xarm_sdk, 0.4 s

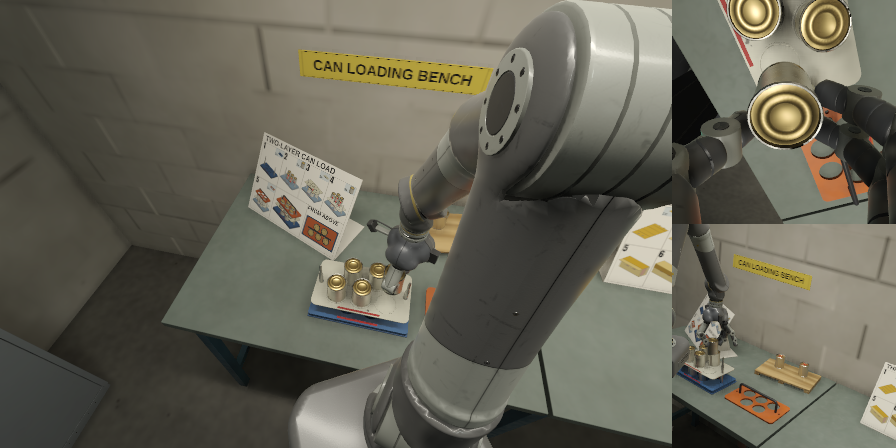R 365 -134 238, 0 -1 -100, 61 -80 1, 41, tips 0 -33 175, 30 31 178, 0 31 178, -30 95 176. Base. Camera 14 136 927, 62 -18 -76, -28 -96 0
arm.set_servo_cartesian([365.3, -133.6, 238.3, 179.7, 0.1, 37.3])
arm.set_gripper_position(230)
arm.move_thumb(0.0, -33.2, 175.0)
arm.move_index(30.3, 31.2, 177.6)
arm.move_middle(0.0, 31.3, 177.7)
arm.move_ring(-30.3, 95.1, 176.4)
base.move(0.0, 0.0, 0.0)

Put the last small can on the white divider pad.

arm.set_servo_cartesian([364.2, -127.7, 221.3, 180.1, -0.2, 37.4])
arm.set_gripper_position(146)
arm.move_thumb(0.0, -13.1, 169.0)
arm.move_index(30.3, 14.2, 172.6)
arm.move_middle(0.0, 14.3, 172.7)
arm.move_ring(-30.3, 95.0, 176.5)
